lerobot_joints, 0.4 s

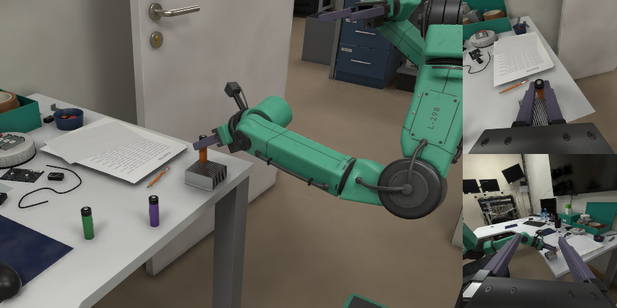R joints -16 16 20 134 -80 76 -43, 344 -76 346, 38 92 -7, 90 -38 -21, 80. L joints -8 23 1 105 -145 41 -14, 531 179 80, 80 -20 -56, -25 -97 0, 17. Torso joints 741. Camera 0 953 550, 45 -76 -47, -85 -52 4
{"right_j1.pos": -15.7, "right_j2.pos": 15.8, "right_j3.pos": 20.3, "right_j4.pos": 134.1, "right_j5.pos": -80.1, "right_j6.pos": 76.3, "right_j7.pos": -43.4, "right_grip.pos": 100, "left_j1.pos": -7.6, "left_j2.pos": 23.2, "left_j3.pos": 0.7, "left_j4.pos": 104.8, "left_j5.pos": -145.4, "left_j6.pos": 41.3, "left_j7.pos": -13.7, "left_grip.pos": 21, "t1.pos": 741.0}

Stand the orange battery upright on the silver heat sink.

{"right_j1.pos": -15.7, "right_j2.pos": 15.8, "right_j3.pos": 20.4, "right_j4.pos": 134.1, "right_j5.pos": -80.1, "right_j6.pos": 76.3, "right_j7.pos": -43.4, "right_grip.pos": 100, "left_j1.pos": -7.6, "left_j2.pos": 23.3, "left_j3.pos": 0.7, "left_j4.pos": 104.8, "left_j5.pos": -145.3, "left_j6.pos": 41.2, "left_j7.pos": -13.8, "left_grip.pos": 37, "t1.pos": 741.0}
